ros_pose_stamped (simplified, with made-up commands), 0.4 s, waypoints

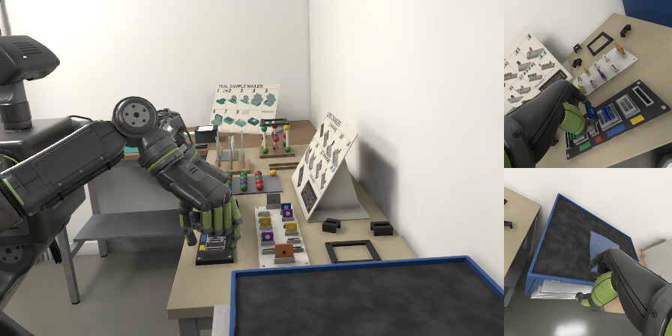R 492 -400 241, 0 1 -100, 93 -36 0, 36, tips 15 12 124, 15 81 125, 7 44 74, -10 40 66, -21 39 60. L 461 99 101, 0 0 -100, -100 1 0, 14, tips 15 -26 124, 15 -66 125, 7 -45 63, -10 -42 56, -22 -42 52. Base. Camera 557 -1056 558, 1 96 -29, 100 -3 -6
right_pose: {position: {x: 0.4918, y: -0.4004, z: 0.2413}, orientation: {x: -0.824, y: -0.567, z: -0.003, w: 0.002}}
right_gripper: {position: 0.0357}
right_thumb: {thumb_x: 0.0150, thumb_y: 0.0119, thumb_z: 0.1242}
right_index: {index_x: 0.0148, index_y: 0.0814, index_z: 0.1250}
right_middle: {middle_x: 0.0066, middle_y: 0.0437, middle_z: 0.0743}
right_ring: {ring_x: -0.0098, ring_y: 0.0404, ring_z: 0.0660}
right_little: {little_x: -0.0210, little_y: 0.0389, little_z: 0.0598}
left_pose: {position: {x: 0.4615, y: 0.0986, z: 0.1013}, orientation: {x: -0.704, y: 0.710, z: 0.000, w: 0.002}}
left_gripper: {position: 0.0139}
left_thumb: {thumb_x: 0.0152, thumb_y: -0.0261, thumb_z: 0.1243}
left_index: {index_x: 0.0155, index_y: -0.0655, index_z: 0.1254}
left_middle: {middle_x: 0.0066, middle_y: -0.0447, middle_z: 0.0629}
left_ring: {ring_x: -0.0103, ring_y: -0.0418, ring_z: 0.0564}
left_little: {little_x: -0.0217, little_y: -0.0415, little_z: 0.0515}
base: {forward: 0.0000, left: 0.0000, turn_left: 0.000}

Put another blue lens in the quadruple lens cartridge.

right_pose: {position: {x: 0.4919, y: -0.4007, z: 0.2412}, orientation: {x: -0.824, y: -0.567, z: -0.004, w: 0.001}}
right_gripper: {position: 0.0358}
right_thumb: {thumb_x: 0.0145, thumb_y: 0.0113, thumb_z: 0.1243}
right_index: {index_x: 0.0148, index_y: 0.0812, index_z: 0.1249}
right_middle: {middle_x: 0.0067, middle_y: 0.0438, middle_z: 0.0736}
right_ring: {ring_x: -0.0099, ring_y: 0.0396, ring_z: 0.0662}
right_little: {little_x: -0.0206, little_y: 0.0388, little_z: 0.0599}
left_pose: {position: {x: 0.4594, y: 0.0966, z: 0.0953}, orientation: {x: -0.704, y: 0.710, z: 0.001, w: 0.001}}
left_gripper: {position: 0.0003}
left_thumb: {thumb_x: 0.0164, thumb_y: -0.0427, thumb_z: 0.1196}
left_index: {index_x: 0.0176, index_y: -0.0481, index_z: 0.1199}
left_middle: {middle_x: 0.0066, middle_y: -0.0447, middle_z: 0.0628}
left_ring: {ring_x: -0.0103, ring_y: -0.0428, ring_z: 0.0559}
left_little: {little_x: -0.0215, little_y: -0.0419, little_z: 0.0510}
base: {forward: -0.0001, left: 0.0003, turn_left: -0.002}
